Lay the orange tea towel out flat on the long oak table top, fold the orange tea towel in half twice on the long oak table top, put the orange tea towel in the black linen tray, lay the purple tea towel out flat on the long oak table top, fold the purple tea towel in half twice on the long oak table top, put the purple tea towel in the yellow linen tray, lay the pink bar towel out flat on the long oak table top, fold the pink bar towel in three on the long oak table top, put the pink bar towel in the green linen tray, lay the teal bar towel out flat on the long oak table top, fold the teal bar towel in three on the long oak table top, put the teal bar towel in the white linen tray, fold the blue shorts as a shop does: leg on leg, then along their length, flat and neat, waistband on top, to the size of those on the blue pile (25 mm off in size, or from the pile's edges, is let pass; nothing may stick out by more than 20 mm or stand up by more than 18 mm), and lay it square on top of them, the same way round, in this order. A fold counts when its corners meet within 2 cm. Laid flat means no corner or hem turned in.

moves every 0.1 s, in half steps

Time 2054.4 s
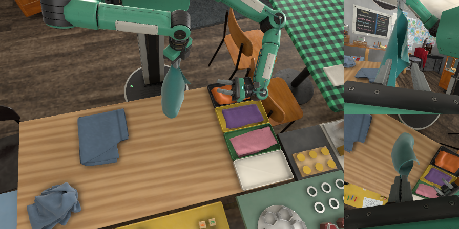C566 R512698387500600500566500575002e420635394 L564741391402479508508500600040e637719472

hold
hold
hold
hold
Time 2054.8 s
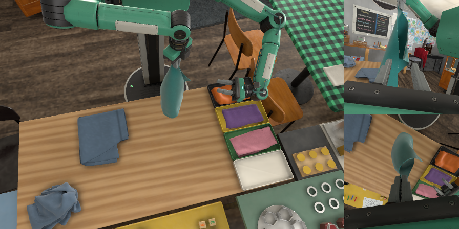C566 R512698387500600500566500575002e420635394 L564741391402479508508500600040e637719472

hold
hold
hold
hold
hold
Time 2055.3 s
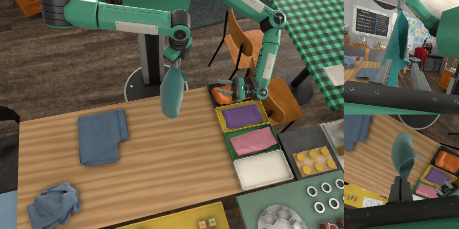C566 R512698387500600500566500575002e420635394 L564741391402479508508500600040e637719472

hold
hold
hold
hold
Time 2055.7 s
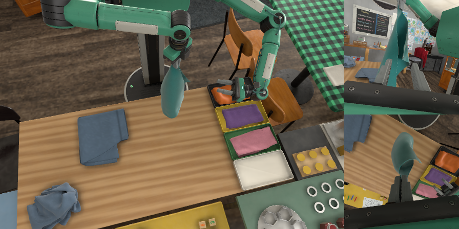C566 R512698387500600500566500575002e420635394 L564741391402479508508500600040e637719472

hold
hold
hold
hold
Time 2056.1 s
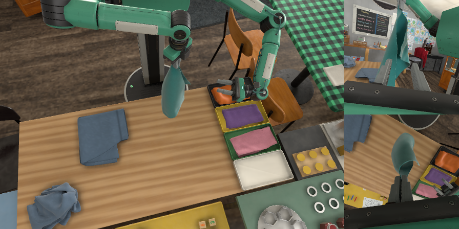C566 R512698387500600500566500575002e420635394 L564741391402479508508500600040e637719472

hold
hold
L476496500497508490493
L456494496496514480500
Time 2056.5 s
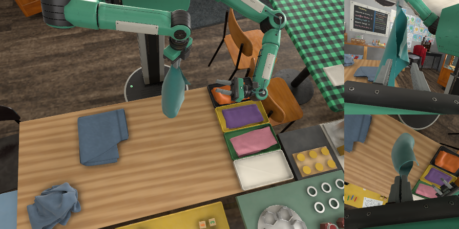C566 R513698387500600500566500575002e420635394 L561741390402484512512501599033e636719471

L446492495494516475500
L448496497496516478493
L450496499496516478500
L450496499494516475500
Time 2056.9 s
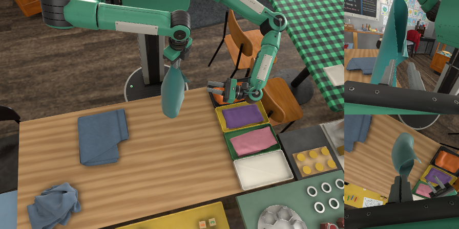C566 R512698387500600500566500575002e420635394 L550740389403501523523501597026e634715463

L452494497494516475500e481472450
L452496497496516478500e479472452
L445500507497510486500e481488466
L442504516498504496503e488502483
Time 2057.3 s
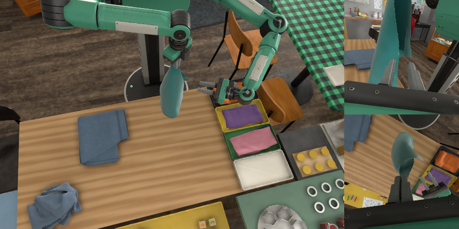C566 R512698387500600500566500575002e420635394 L539740390406514532532500595027e630710455

L462504514
L487500507500498500495
L498498502
hold
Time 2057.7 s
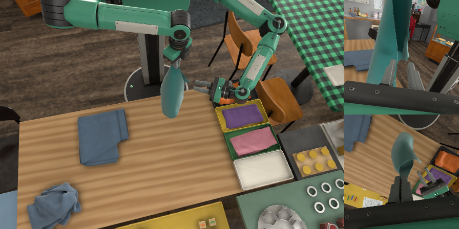C566 R512698387500600500566500575002e420635394 L537741391406514532532500595024e630711454

hold
hold
hold
hold
